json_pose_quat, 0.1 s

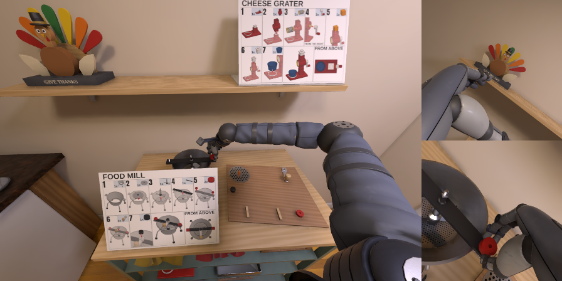R 606 -246 176, 0 1 -100, 100 -3 0, 21, tips 13 27 124, 24 62 126, 6 63 125, -10 43 56, -22 42 51. L 373 328 550, 59 -80 -10, -78 -53 -34, 96, tips 15 12 123, 21 -106 124, 4 -106 125, -13 -107 122, -28 -104 102. Base. Camera 131 -35 646, 75 -31 -58, -39 -92 0
{"right": {"position": [0.606, -0.246, 0.176], "rotation": [0.004, -0.718, -0.696, -0.001], "gripper": 0.021, "thumb": [0.013, 0.027, 0.124], "index": [0.024, 0.062, 0.126], "middle": [0.006, 0.063, 0.125], "ring": [-0.010, 0.043, 0.056], "little": [-0.022, 0.042, 0.051]}, "left": {"position": [0.373, 0.328, 0.550], "rotation": [0.195, 0.596, -0.443, 0.641], "gripper": 0.096, "thumb": [0.015, 0.012, 0.123], "index": [0.021, -0.106, 0.124], "middle": [0.004, -0.106, 0.125], "ring": [-0.013, -0.107, 0.122], "little": [-0.028, -0.104, 0.102]}, "base": [0.000, 0.000, 0.000]}

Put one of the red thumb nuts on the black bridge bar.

{"right": {"position": [0.606, -0.244, 0.176], "rotation": [0.002, -0.861, -0.509, 0.002], "gripper": 0.006, "thumb": [0.019, 0.038, 0.121], "index": [0.022, 0.052, 0.123], "middle": [0.006, 0.059, 0.124], "ring": [-0.010, 0.042, 0.057], "little": [-0.021, 0.041, 0.051]}, "left": {"position": [0.373, 0.330, 0.550], "rotation": [0.196, 0.595, -0.443, 0.641]}, "base": [0.000, 0.000, 0.001]}
